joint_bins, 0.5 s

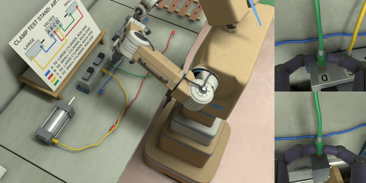R joints 107 2 -125 79 -46 10 84, 496 -63 39, 24 17 -96, 2 98 18, 9, tips 0 -14 131, 0 12 131. L joints 106 -6 -127 77 -62 3 82, 497 119 31, 32 16 -93, 1 99 17, 10, tips 0 15 129, 0 -11 130. Torso joints 490. Base. Camera -13 847 1254, 23 -46 -86, -89 -46 1

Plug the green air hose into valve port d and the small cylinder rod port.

125 125 125 114 129 135 121 0 128 130 126 128 125 126 123 126 128 113 128 131 117 0 128 126 126 128 131 125 128 128 128 128
